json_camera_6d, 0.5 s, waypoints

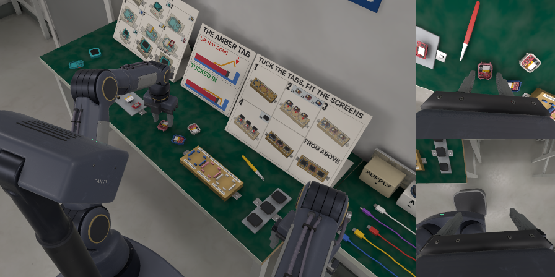R 190 256 832, 0 65 76, 75 51 -43, 110. L -162 -65 1427, 0 65 76, 91 32 -27, 48. Camera 1085, 0 -65 -76
{"right": {"position": [0.190, 0.256, 0.832], "rotation": [0.664, -0.569, 0.485, 0.748, 0.508, -0.427], "gripper": 0.110}, "left": {"position": [-0.162, -0.065, 1.427], "rotation": [0.419, -0.693, 0.586, 0.908, 0.319, -0.272], "gripper": 0.048}}

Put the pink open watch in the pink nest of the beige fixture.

{"right": {"position": [0.190, 0.256, 0.832], "rotation": [0.664, -0.569, 0.485, 0.748, 0.508, -0.427], "gripper": 0.110}, "left": {"position": [-0.161, -0.056, 1.442], "rotation": [0.419, -0.692, 0.587, 0.908, 0.319, -0.272], "gripper": 0.048}}
